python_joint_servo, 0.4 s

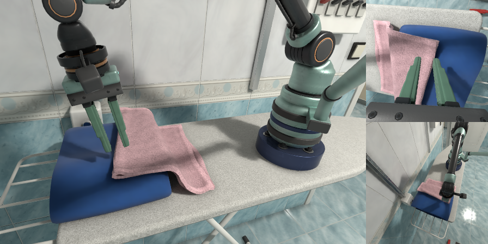R joints -48 44 71 76 93, 321 351 1011, -13 -14 -98, 70 68 -19, 22. Camera 69 610 1244, 36 -81 -47, -90 -43 5
arm.servo_j([-0.831, 0.770, 1.239, 1.325, 1.631])
arm.gripper.move(0.022)

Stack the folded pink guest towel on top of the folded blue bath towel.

arm.servo_j([-0.645, 0.743, 1.279, 1.314, 1.465])
arm.gripper.move(0.032)
